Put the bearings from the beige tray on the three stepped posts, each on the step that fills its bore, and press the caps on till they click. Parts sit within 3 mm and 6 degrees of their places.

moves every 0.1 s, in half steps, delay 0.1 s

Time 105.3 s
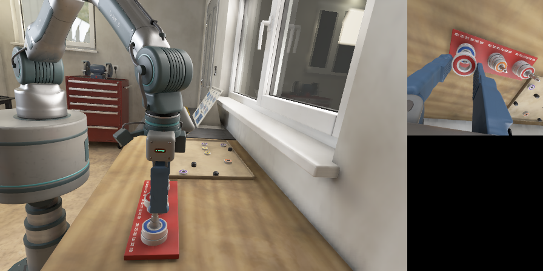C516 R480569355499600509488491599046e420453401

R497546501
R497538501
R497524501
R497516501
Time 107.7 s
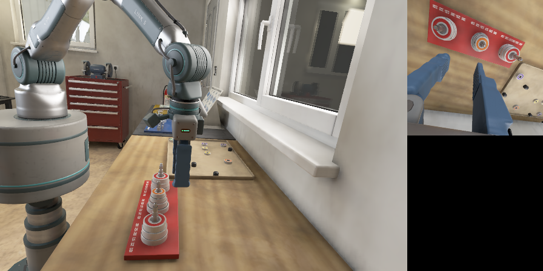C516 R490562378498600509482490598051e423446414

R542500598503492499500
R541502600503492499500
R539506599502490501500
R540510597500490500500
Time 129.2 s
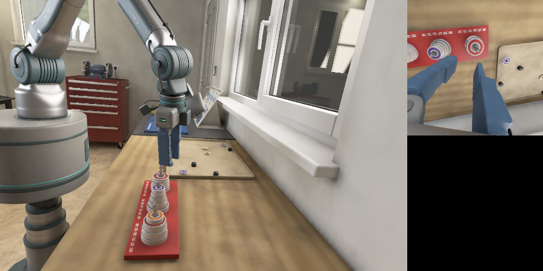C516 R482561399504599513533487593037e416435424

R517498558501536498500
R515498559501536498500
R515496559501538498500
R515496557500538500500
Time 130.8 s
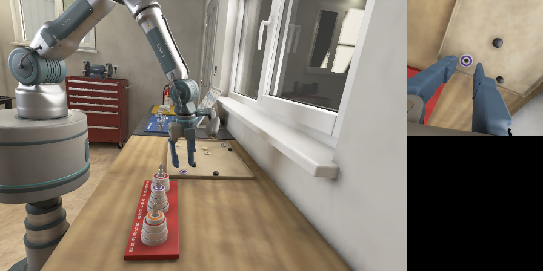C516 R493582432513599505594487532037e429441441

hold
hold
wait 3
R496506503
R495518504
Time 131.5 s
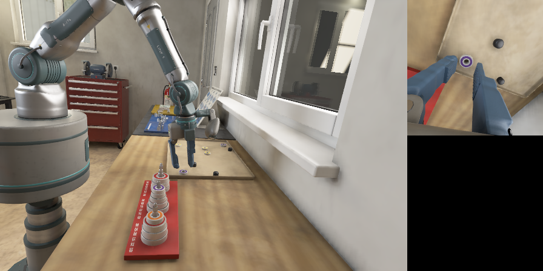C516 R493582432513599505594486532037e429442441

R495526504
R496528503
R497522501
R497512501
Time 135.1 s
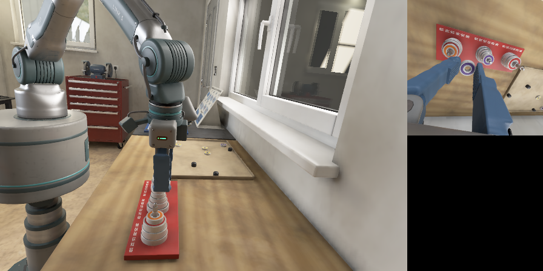C516 R479562359499599514490486598030e418450402

R491512466
R496510487
R497502496
hold
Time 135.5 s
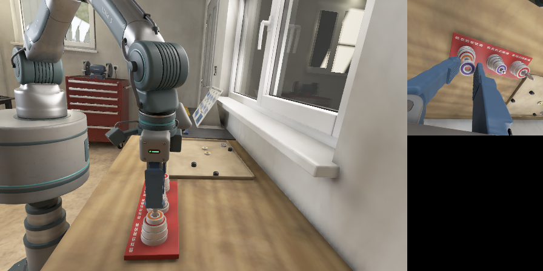C516 R478565353499599514489486598030e418453399

hold
R496512503
R496526503
R496530503
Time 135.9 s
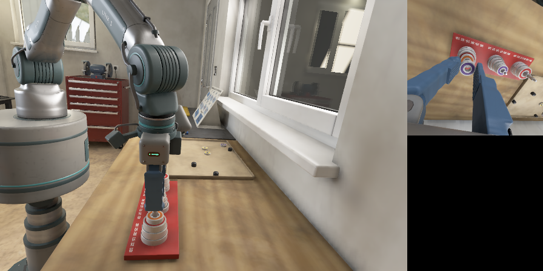C516 R478568353499599514489486598030e419454398

R497524501
R497518501
R497516501
hold
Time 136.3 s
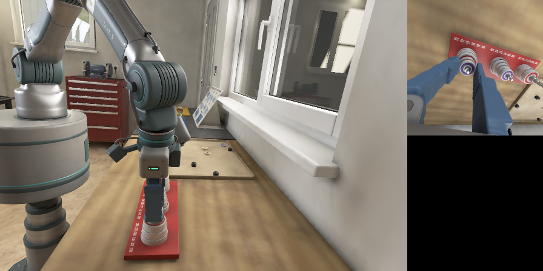C516 R478573353499599514489486598030e420457397

R497500501
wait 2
R497498501500500500514
R497498501500500500505
hold
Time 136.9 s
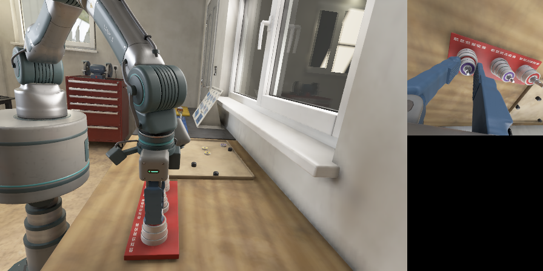C516 R478573353499599514489486598031e420457397

hold
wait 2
R497490501
R497474501
R499456506
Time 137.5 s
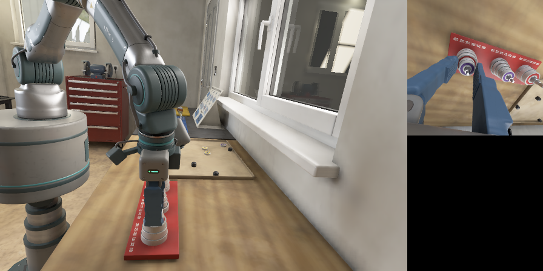C516 R478572353499599514489486598036e419456398

R501444516
R507448539
R517466572
R524484598
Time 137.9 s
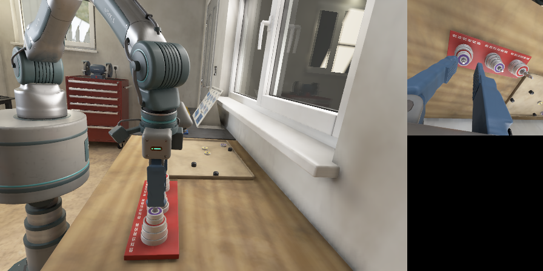C516 R479562359499599514489486598036e418448404

R526494608
R522496610
R522496610
R525496609
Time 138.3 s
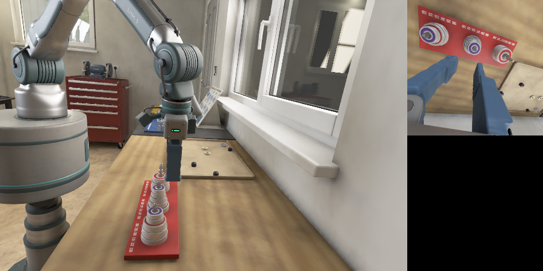C516 R485562382499599513489487598036e420442416

R525498609
R525498609
R525500609
R525502609503500499500
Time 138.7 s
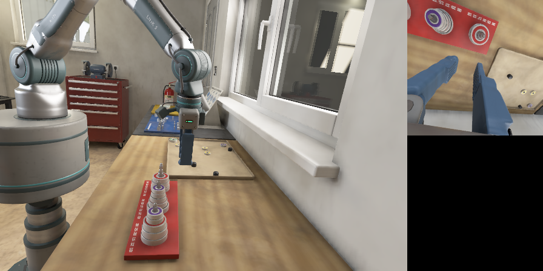C516 R491562406499599513489487599036e423439428

R523506608
R523510608
R523514608502500501500
R526516608
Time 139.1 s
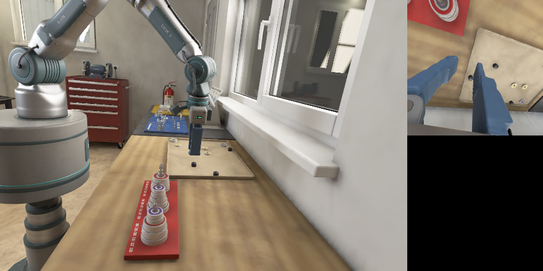C516 R497564429498599514489486598036e427440439

R526516608
R523514608
R523514608503500499500
R523514608
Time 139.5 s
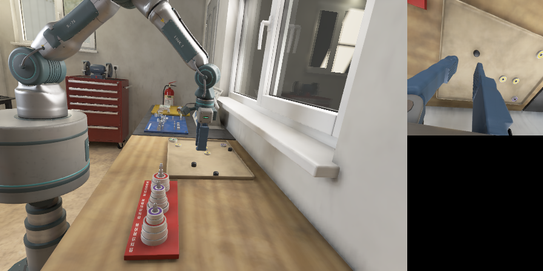C516 R503568453498599514489486598036e432443451

R524516607
R526516608
R524518607
R519524593
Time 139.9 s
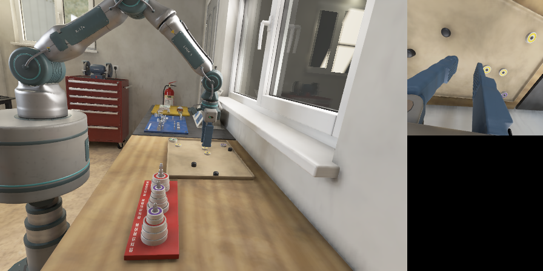C516 R509572476498599514489486598036e437450463

R514536573
R508540545
R502532521
R500516504
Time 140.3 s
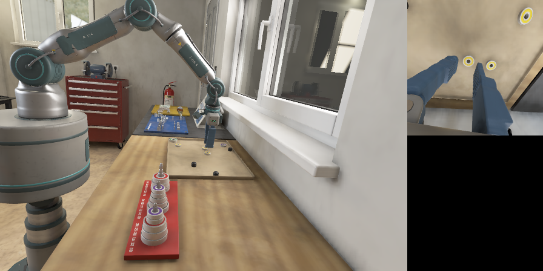C516 R512580490498599514489486598036e440457469

R497504501
hold
hold
hold
hold
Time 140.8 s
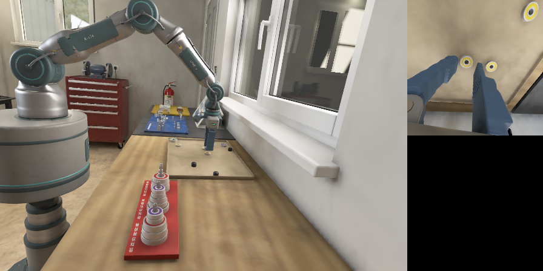C516 R512582490498599515489485598036e441457469

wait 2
R498508499
R496518500
R496526500
R496528500
R496522500
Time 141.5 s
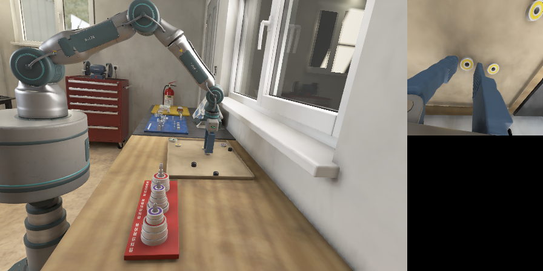C516 R512586490498599515489485598036e442460470

R497512501
hold
R497502501
hold
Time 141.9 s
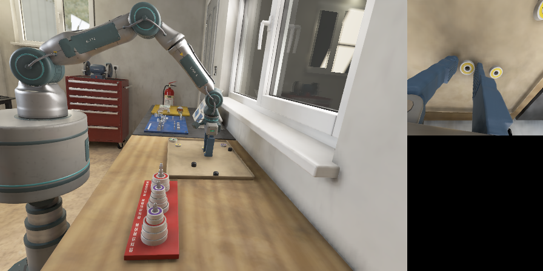C516 R512589490498599514489486598035e443461470

hold
R497502501502500501465
hold
hold
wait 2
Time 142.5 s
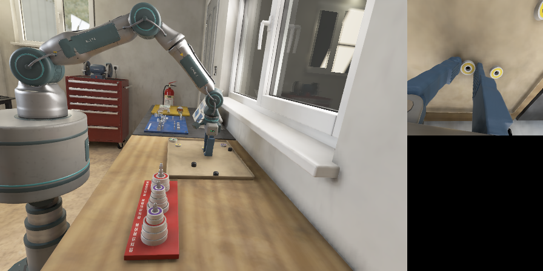C516 R512589490498599515489485598028e443461470

hold
R496492503
R496478503
R495454493
R490428479
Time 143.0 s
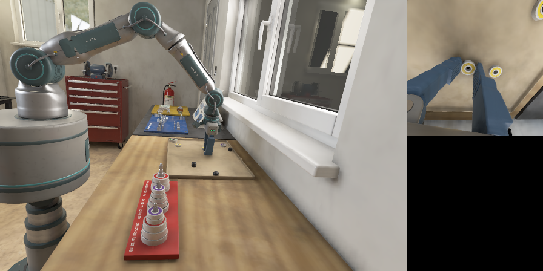C516 R512587490498599515489485598028e441458469

R483426455
R474444428500498500500
R469464408
R466474399
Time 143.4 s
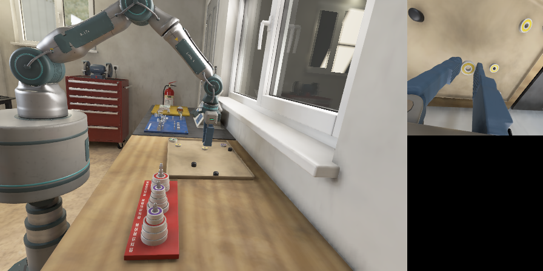C516 R508574478499599516488484598028e435448461

R463478398
R463478398
R465478397
R465478397
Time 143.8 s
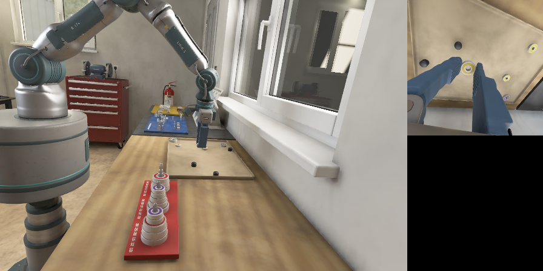C516 R500569455498599516488484598028e430441449

R465476397
R463478398
R465478397
R465480397
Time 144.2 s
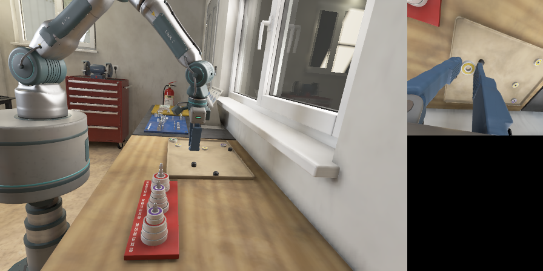C516 R493565433498599516488484598028e425438438

R465484397
R463488398
R464492396498500499500
R464496396
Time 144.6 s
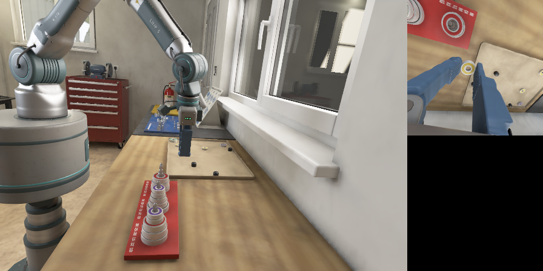C516 R486562410498599516488484598028e420437427

R464498396
R465498397
R467500407
R473506421
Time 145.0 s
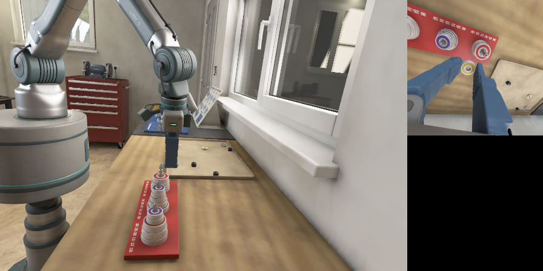C516 R479562388499599516488484598028e417439415

R479510444
R489514469
R494512490
R496504498
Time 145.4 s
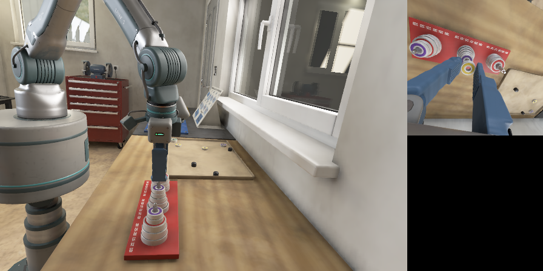C516 R475565377498599516488484598028e417442411

R497498501
hold
hold
R497500501
R499504502
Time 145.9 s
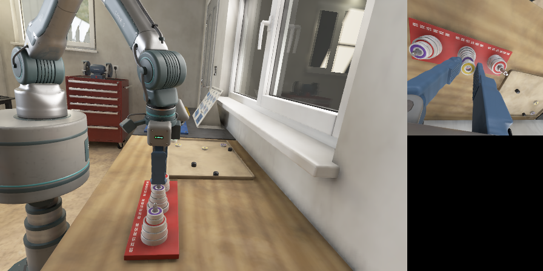C516 R475566377498599515488485598028e417442411

R499508502
R499508502
R497508501
R497508501
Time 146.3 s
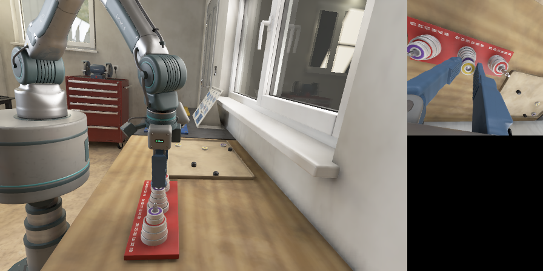C516 R476568377498599515488485598028e418443410

R497508501
R497508501
R497512501
R497496501
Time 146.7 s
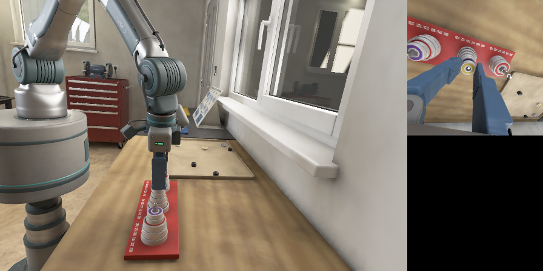C516 R476569377499599515488485598028e418444410

hold
hold
hold
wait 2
R496494500
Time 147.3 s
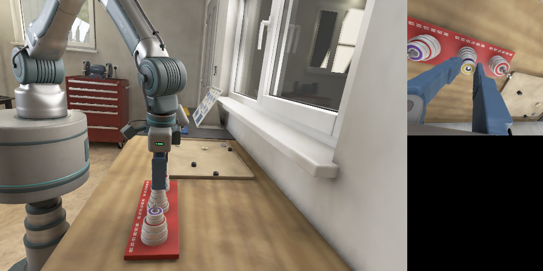C516 R476569377498599515488485598028e418444410

R496492500
R497494501497500492500
R497496501498502483500
R497496501499502479500
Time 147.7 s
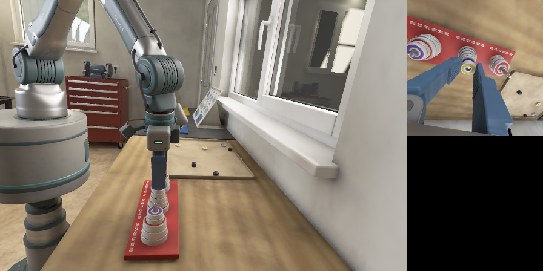C516 R476569377504599514488486598028e416441410

R497496501499500479500
R497498501498500486500
hold
hold
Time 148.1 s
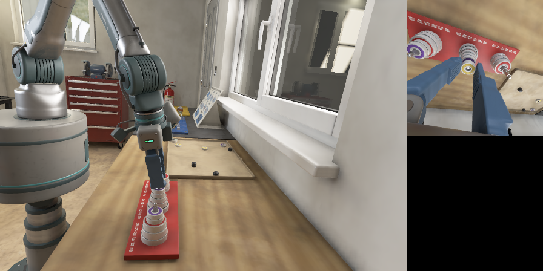C516 R476568377514598514487488598028e413439410

hold
R497500501
R497504501
R497508501
R497508501
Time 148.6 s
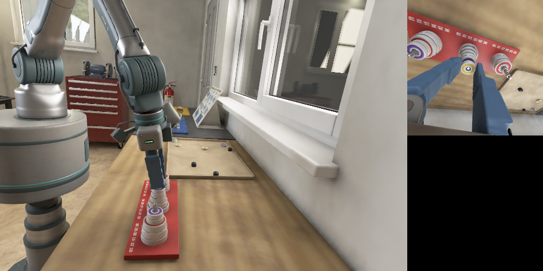C516 R476570377514598514487488598028e413440410

R497508501
R497508501
R497506501
hold
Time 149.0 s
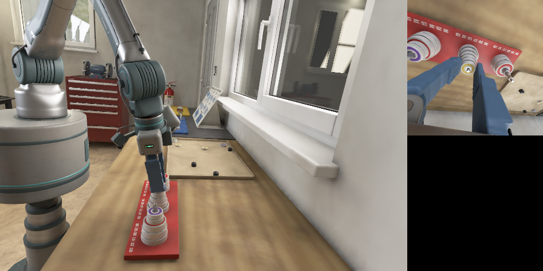C516 R476572378514598514487488598028e414441409

hold
R497500501500500500515
R497500501500500500507
hold
hold
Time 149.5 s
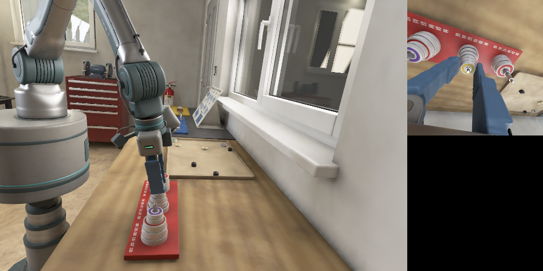C516 R476572378514598514487488598036e414441409

R498492499
R498476499
R500458509
R502446526
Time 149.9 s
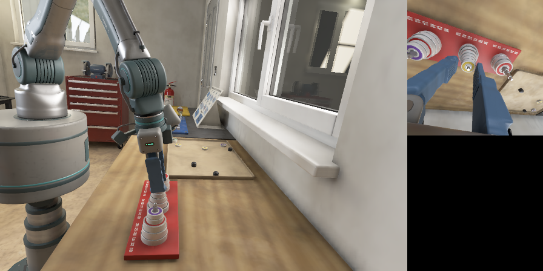C516 R476568378514598514487488598035e413438411

R510452555
R522472583501500503500
R526490603
R526498610501498503500
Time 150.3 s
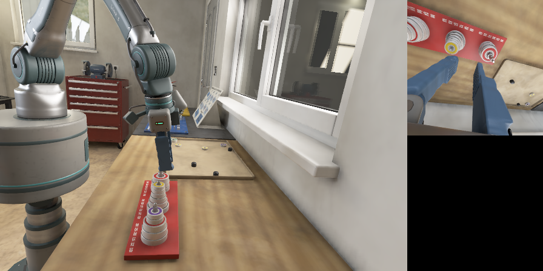C516 R480562394513598514487488598035e413433421

R524498611502498505500
R525498609502500505500
R526502610
R525504609501500503500
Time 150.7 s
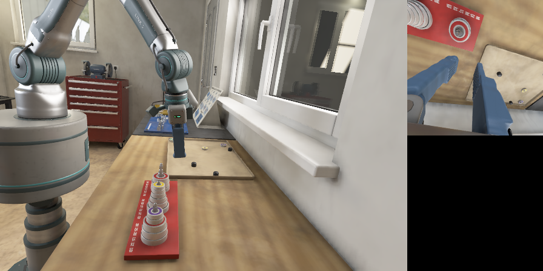C516 R486562418509599514487488598035e417432433

R525508609503500504500
R525510609503500504500
R526512608503500504500
R526512608503500504500
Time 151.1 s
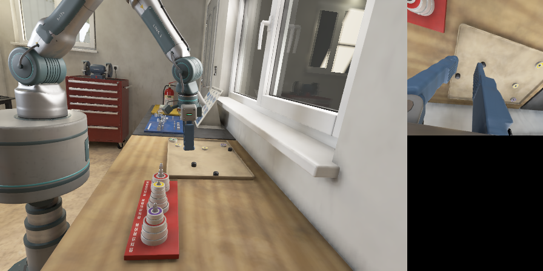C516 R492565442506599514488487598035e422434444

R525514609503500504500
R526514610501500503500
R526514610501500503500
R525514609503498504500
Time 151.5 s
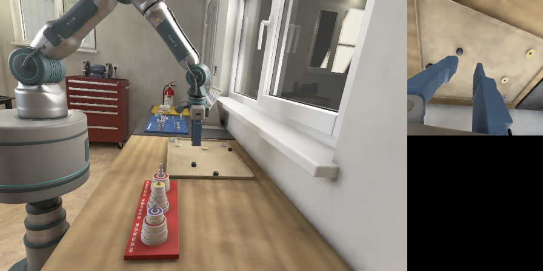C516 R498568465503599514488486598035e428439456

R524512607503500504500
R526512608503500504500
R525514609501500503500
R526518608501500503500
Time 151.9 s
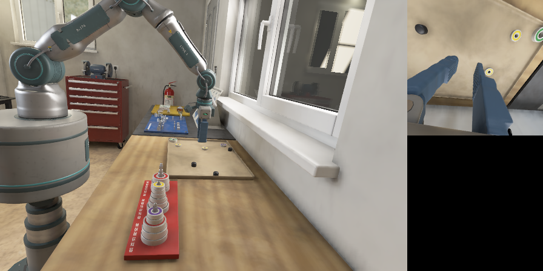C516 R504572489499599514489486598035e433446468

R521524594
R516534574
R510536546503500499500
R502530521
